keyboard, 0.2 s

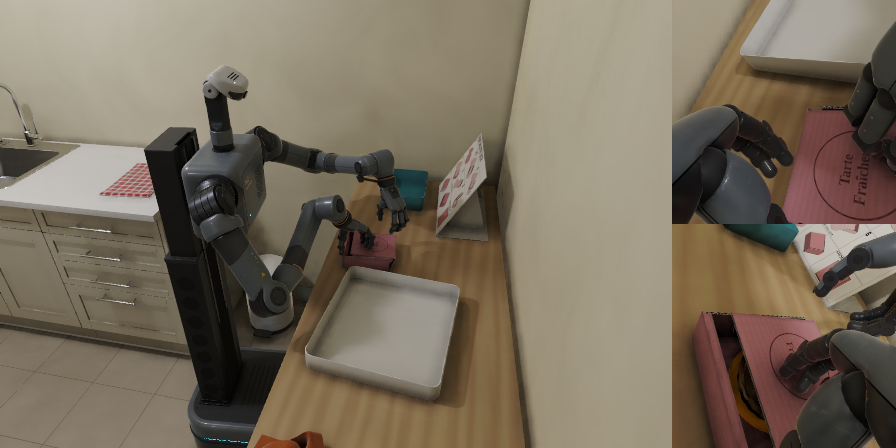R 36 925 1341, -4 100 -2, 82 4 56, 79, tips 17 -1 123, 28 97 124, 6 93 124, -17 93 121. L 158 881 1417, -14 98 14, -59 -20 79, 54, tips 17 -12 124, 27 -82 125, 6 -82 125, -16 -82 121. Base. Camera 1851, -1 53 85, 100 3 0

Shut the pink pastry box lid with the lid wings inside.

R> a5 r1 w8 e7 x1 index 0 -1 0 L> d29 f1 s14 i5 q8 j4 x1
